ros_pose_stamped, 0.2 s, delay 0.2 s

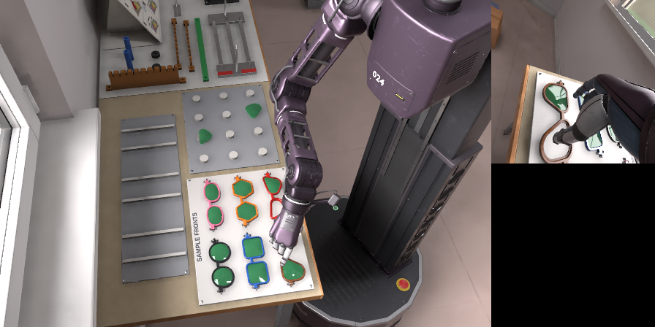R 385 58 41, 1 1 -100, 84 54 1, 44, tips 12 1 105, 13 79 105, 6 37 62, -8 34 55, -18 33 50. Base. Camera 761 428 1119, -32 -48 -82, -83 55 1
pose: {position: {x: 0.3850, y: 0.0581, z: 0.0405}, orientation: {x: 0.479, y: 0.878, z: 0.008, w: 0.000}}
gripper: {position: 0.0443}
thumb: {thumb_x: 0.0124, thumb_y: 0.0007, thumb_z: 0.1048}
index: {index_x: 0.0128, index_y: 0.0786, index_z: 0.1051}
middle: {middle_x: 0.0057, middle_y: 0.0366, middle_z: 0.0620}
ring: {ring_x: -0.0080, ring_y: 0.0339, ring_z: 0.0551}
little: {little_x: -0.0182, little_y: 0.0327, little_z: 0.0505}
base: {forward: 0.0000, left: 0.0000, turn_left: 0.000}

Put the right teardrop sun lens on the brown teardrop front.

pose: {position: {x: 0.3496, y: -0.0231, z: 0.0431}, orientation: {x: 0.461, y: 0.887, z: 0.009, w: 0.001}}
gripper: {position: 0.0452}
thumb: {thumb_x: 0.0125, thumb_y: -0.0002, thumb_z: 0.1047}
index: {index_x: 0.0129, index_y: 0.0791, index_z: 0.1051}
middle: {middle_x: 0.0057, middle_y: 0.0365, middle_z: 0.0616}
ring: {ring_x: -0.0081, ring_y: 0.0340, ring_z: 0.0546}
little: {little_x: -0.0181, little_y: 0.0327, little_z: 0.0505}
base: {forward: 0.0001, left: 0.0000, turn_left: 0.000}
